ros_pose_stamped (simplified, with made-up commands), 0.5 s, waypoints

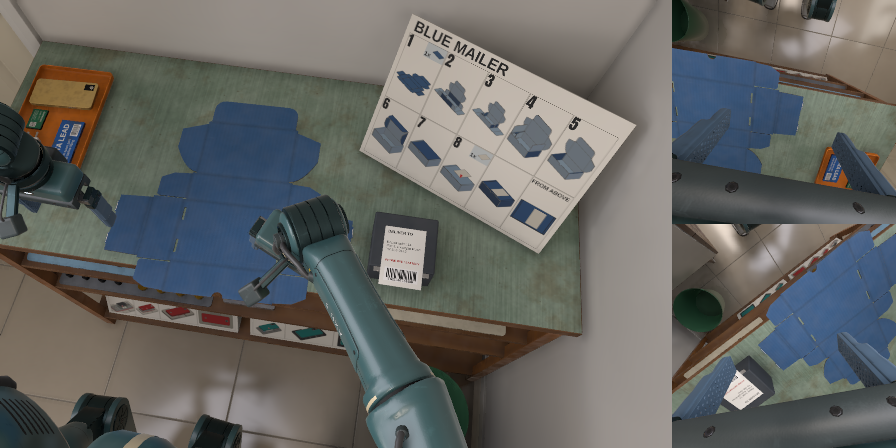R 395 -301 259, 11 19 -97, 32 92 22, 110. L 414 48 254, 0 0 -100, 0 100 0, 110. Base. Camera 156 -402 984, 40 7 -92, 19 -98 1
right_pose: {position: {x: 0.3945, y: -0.3007, z: 0.2585}, orientation: {x: 0.169, y: 0.979, z: 0.105, w: 0.040}}
right_gripper: {position: 0.1100}
left_pose: {position: {x: 0.4136, y: 0.0477, z: 0.2543}, orientation: {x: 0.000, y: 1.000, z: 0.000, w: 0.000}}
left_gripper: {position: 0.1100}
base: {forward: 0.0000, left: 0.0000, turn_left: 0.000}

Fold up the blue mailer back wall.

right_pose: {position: {x: 0.4230, y: -0.2979, z: 0.2137}, orientation: {x: 0.457, y: 0.829, z: 0.317, w: 0.059}}
left_pose: {position: {x: 0.4137, y: 0.0474, z: 0.2548}, orientation: {x: 0.000, y: 1.000, z: 0.000, w: 0.000}}
base: {forward: -0.0002, left: 0.0001, turn_left: 0.000}
